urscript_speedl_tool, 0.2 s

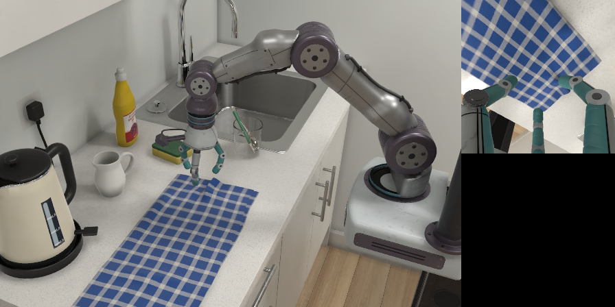R -60 674 955, -4 100 0, 18 0 98, 60, tips 0 -37 123, 32 18 123, -32 18 123. Camera 781, 1 55 84, 100 -1 0

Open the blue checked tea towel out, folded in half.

speedl(in_tool([-0.015, 0.181, 0.066, -0.02, -0.17, 0.49]), a=5)
rq_move(127)
set_thumb([0.000, 0.000, 0.000])
set_index([0.000, 0.000, 0.000])
set_middle([0.000, 0.000, 0.000])
